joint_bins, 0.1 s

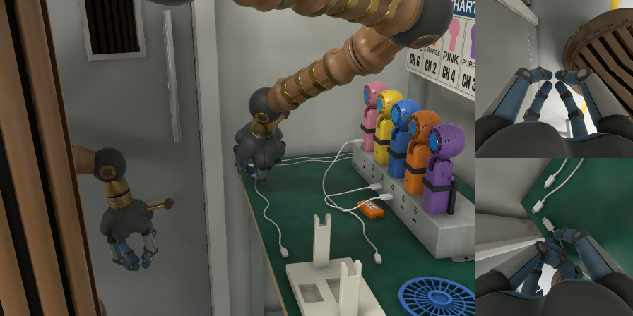R joints 6 79 -124 99 33 -37 -114, 559 247 838, 27 52 -81, -38 -72 -58, 0, tips 0 34 115, 13 0 179, 0 -8 140, -12 0 179. L joints -34 -54 11 127 5 -66 137, 205 281 671, 16 0 -99, 34 -94 6, 16, tips 0 18 179, 18 0 178, 0 -18 179, -17 0 178. Torso joints 423. Base. Camera -193 -755 1386, 52 76 -38, 81 -58 -4

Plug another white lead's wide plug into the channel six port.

127 127 128 126 127 129 128 0 128 128 128 128 128 128 128 128 128 128 128 128 128 128 128 128 128 128 128 21 128 128 128 128 128 128 128 128 128 128 128 128 128 128 128 128
